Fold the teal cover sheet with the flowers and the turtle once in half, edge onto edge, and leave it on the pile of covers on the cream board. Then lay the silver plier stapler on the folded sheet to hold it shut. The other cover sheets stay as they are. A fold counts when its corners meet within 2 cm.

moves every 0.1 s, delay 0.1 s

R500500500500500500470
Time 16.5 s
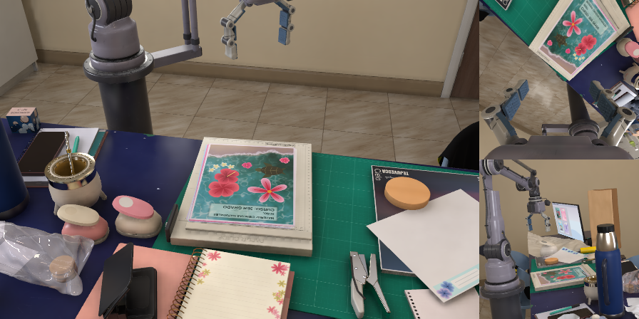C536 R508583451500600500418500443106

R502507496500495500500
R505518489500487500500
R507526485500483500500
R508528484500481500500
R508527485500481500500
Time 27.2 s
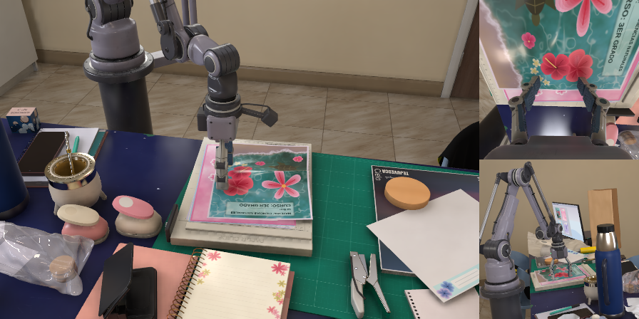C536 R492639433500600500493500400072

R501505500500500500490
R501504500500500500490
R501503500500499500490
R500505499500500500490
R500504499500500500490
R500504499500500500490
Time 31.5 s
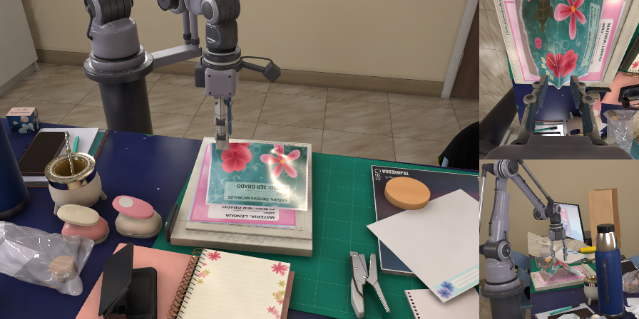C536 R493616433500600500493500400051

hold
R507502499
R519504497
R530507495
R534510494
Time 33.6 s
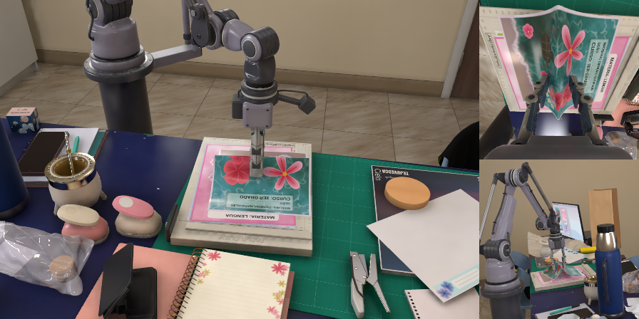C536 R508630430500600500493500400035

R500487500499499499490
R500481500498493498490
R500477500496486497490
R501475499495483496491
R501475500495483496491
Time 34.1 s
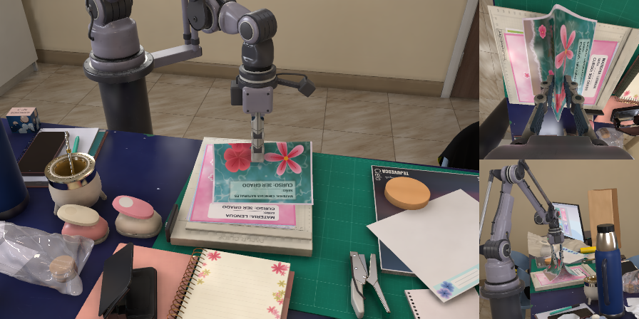C536 R509621430503600496507496400015

R500475500495483496495
R500476500495483496500
R500481499495483496495
R501486499495483496500
R501492498495483496500
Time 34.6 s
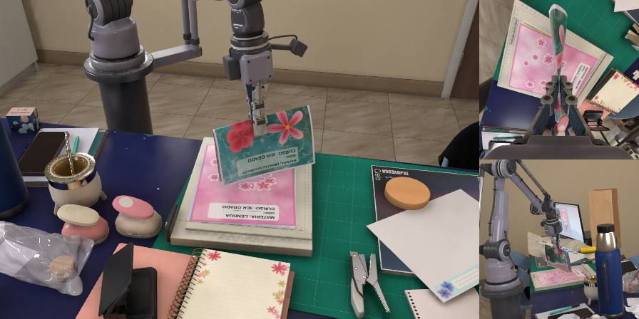C536 R509609430512599491534487407002

R501497498495483496500
R501501498495483496500
R501501498495483496500
R501501499495483496500
R501501499495483496500
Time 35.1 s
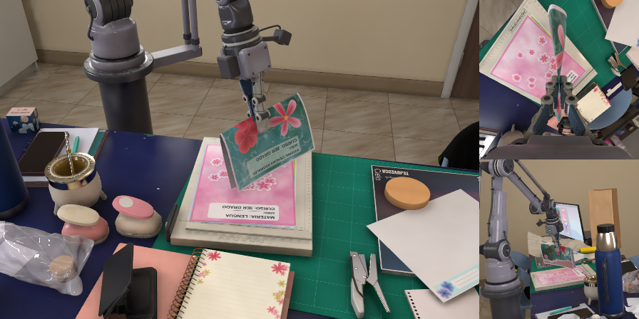C536 R510608429524596487560475424002

R501501498495483496500
R501501498496483496500
R501501499495483496500
R501501499495483496500
R501501499495483496500
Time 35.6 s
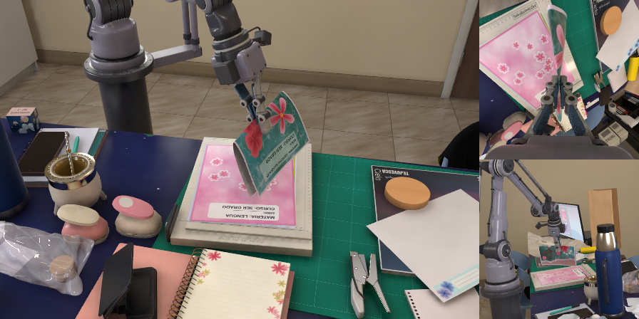C536 R510608429536593488580463452002

R501501498495483496500
R501501498495483496500
R500502499495484496500
R493506500496485495500
R485511501496486492500
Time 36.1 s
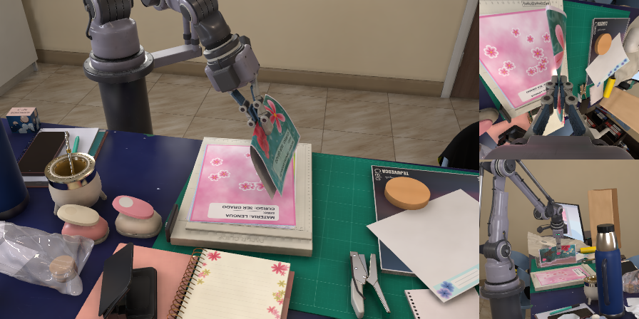C536 R511609428545589493586454479002

R476518502496492490500
R471523503498497491500
R473525503499499493500
R478524502500500496500
R484521502500500498500
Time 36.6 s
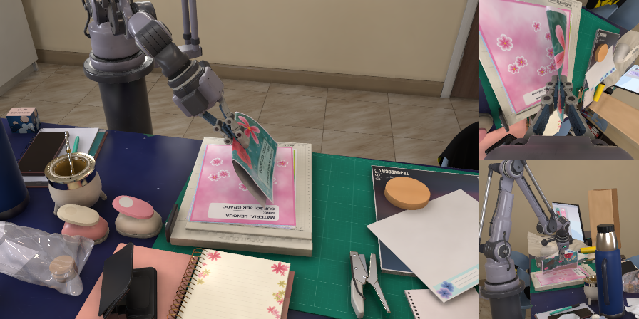C536 R499619429560580495580440494002

R489517501
R494510500
hold
hold
hold
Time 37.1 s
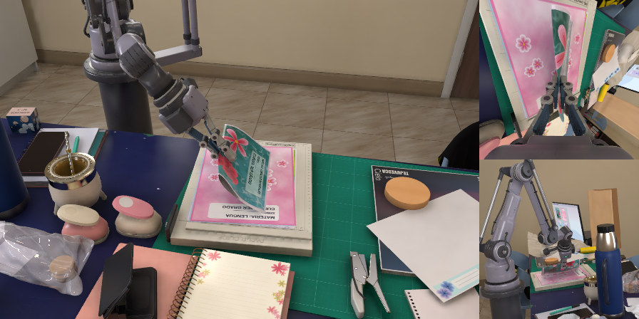C536 R493626429561579495578438494002

R500500500500500500540
R500500500500500500540
R500500500500500500540
R500500500500500500540
R500500500500500500521
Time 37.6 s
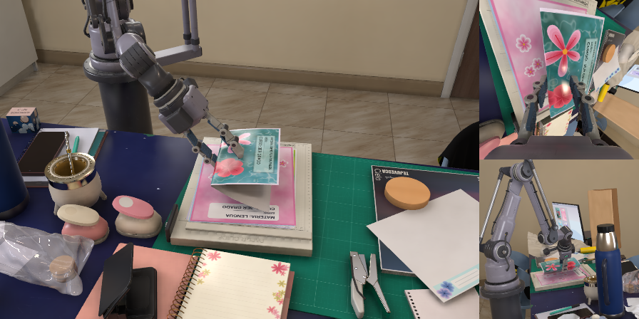C536 R493626429561579495578438494057

hold
hold
hold
R493501501500500501500
R481504502500500504500
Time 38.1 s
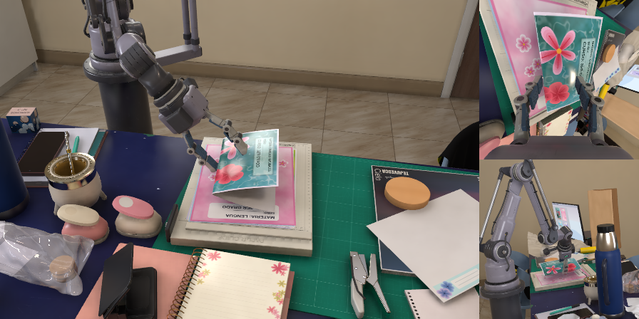C536 R493626429561579495579438494062

R477497499499501507500
R482479491497501511500
R492464485495501514500
R503456481494501514500
R515456477493502512500
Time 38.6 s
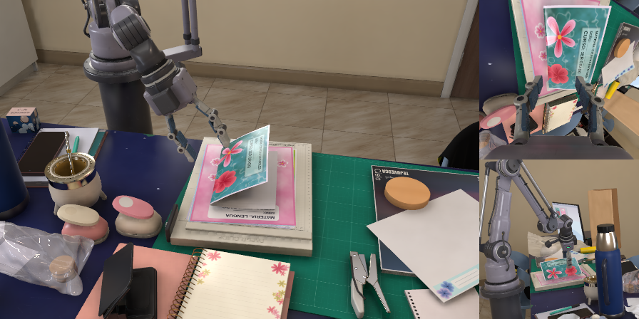C536 R485613424544589488590456496062

R524461473492502512500
R532472469492501511500
R539484466494501510500
R542494465495501508500
R543499465495501507500
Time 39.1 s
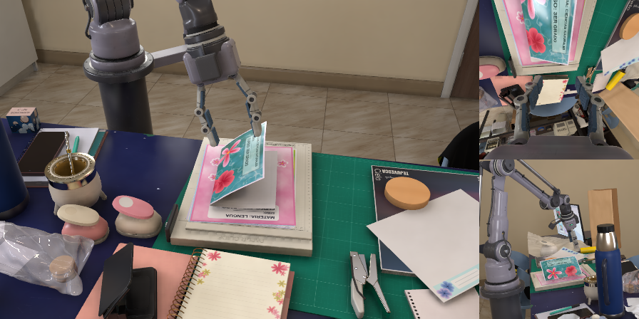C536 R501601409526594478596473498062

R543501465495501507500
R543501466495501508500
R542501467495501508500
R543502466495501507500
R541508467495501507500
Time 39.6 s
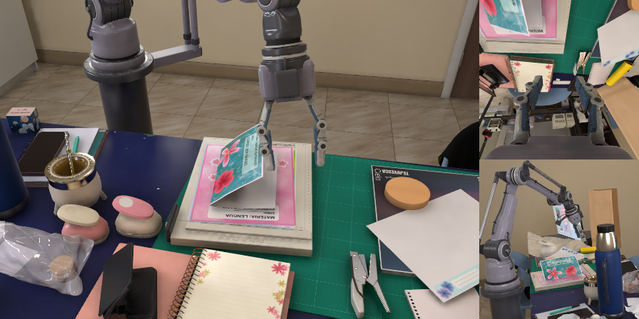C536 R524601391511594469599487498062

R539516468495500507500
R535526472496500505500
R530536477497500504500
R523540481497500503500
R518538485498500502500
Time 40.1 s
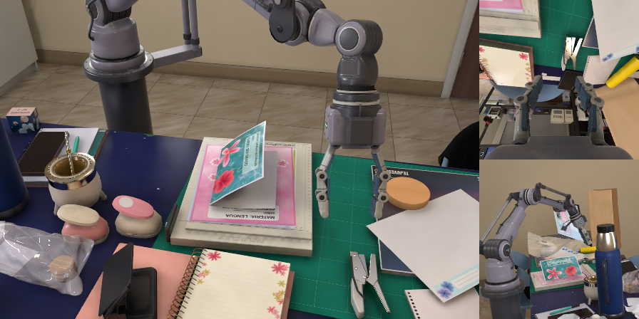C536 R543614376501593463600498497062

R515534489499500501500
R512528491499500501500
R507519494
R503509497
hold
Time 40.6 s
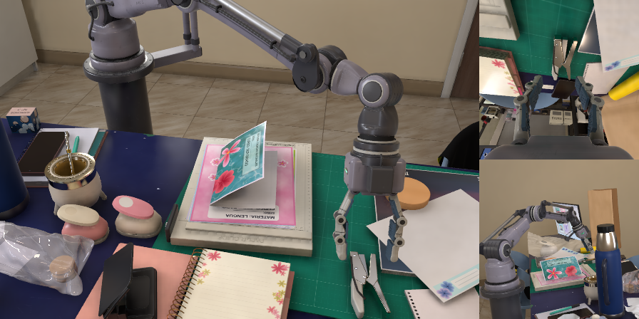C536 R550629371499592461600500497062

hold
hold
R503511500498501500500
R505522501497501500500
R504525501497501500500
R502522500
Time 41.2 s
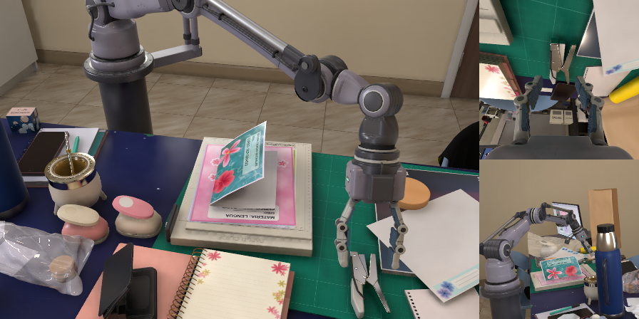C536 R551634372499591459600500496062

R501518501
R500513500
R500508500
hold
hold
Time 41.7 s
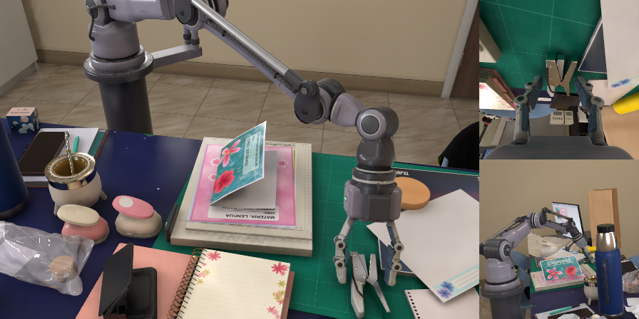C536 R551642372498591458600500496062

hold
R500499500500500500473
hold
hold
hold
hold
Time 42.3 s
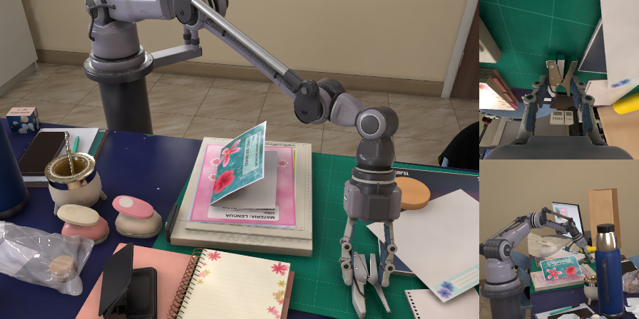C536 R551642372498591458600500496042

hold
R500495500
R500484500500500500490
R498473502
R495465505
R489462512
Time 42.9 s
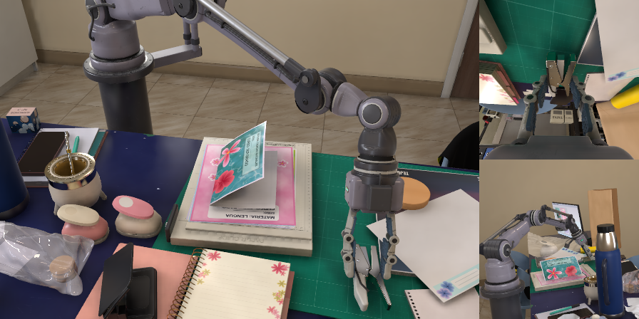C536 R551636372498591458600500496042

R481462520
R475464525
R471466528
R469470531
R467475533500501501500
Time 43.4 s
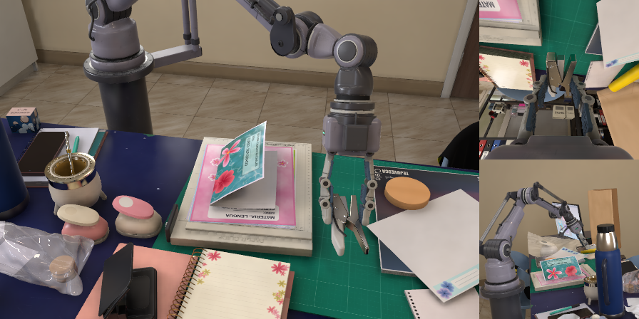C536 R540616382499590457600499496042

R465482535
R464489536
R463494536
R463498537
R463500537501501500500
